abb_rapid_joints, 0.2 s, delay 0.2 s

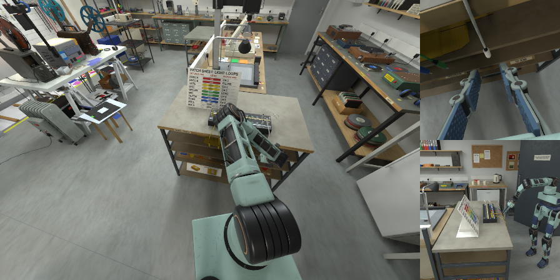R joints -2 86 -49 113 -36 -61 64, 460 -322 781, 53 -19 -83, -36 -93 -1, 36. Torso joints 461. Base. Camera -3 123 1594, 64 -10 -76, -16 -99 0
MoveAbsJ [-2.3,86.2,-49.3,112.9,-36.0,-61.3,64.1], vmax, fine, tool0;
g_MoveTo 35.6;
Set_torso [461.2];
Set_base [0.0,0.0,0.0];

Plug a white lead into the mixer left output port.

MoveAbsJ [-1.1,89.0,-48.0,108.0,-34.9,-59.3,65.2], vmax, fine, tool0;
Set_base [0.0,-0.2,0.0];
